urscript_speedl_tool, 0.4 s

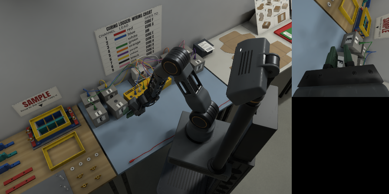R -155 1088 741, -78 57 -24, -62 -75 23, 20. Base. Camera 1242, -3 78 62, 100 4 0

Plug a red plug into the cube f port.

speedl(in_tool([0.135, -0.047, 0.076, 0.00, 0.24, 0.63]), a=5)
rq_move(201)
set_base([0.000, 0.000, 0.000])
